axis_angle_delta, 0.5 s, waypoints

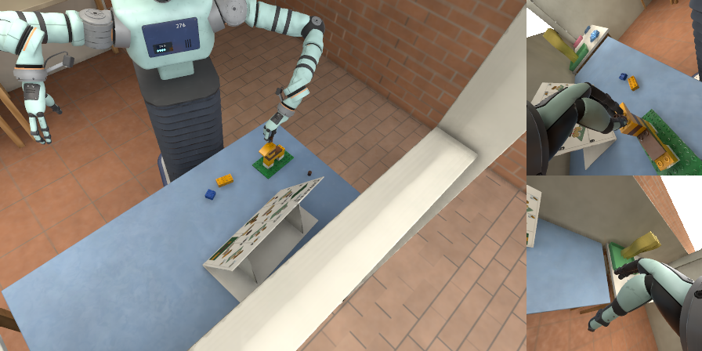R 450 -379 484, 0 0 -100, 94 -34 0, 81, tips 13 -10 103, 18 89 104, 3 89 105. L 428 254 175, 0 0 -100, -41 91 0, 7, tips 13 -29 105, 18 -47 105, 3 -51 106. Camera 1169 -124 1156, -50 24 -83, 36 93 6

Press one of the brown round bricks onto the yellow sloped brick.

right position: 0.0 0.0 0.0; thumb: 0.0 0.0 0.0
left position: 0.0 0.1 -0.5; rotation: -0.31 -0.87 -0.38 0.1; gripper: 0.0; thumb: 0.1 -0.7 -0.2; index: -0.1 0.2 0.0; middle: 0.0 0.5 -0.2
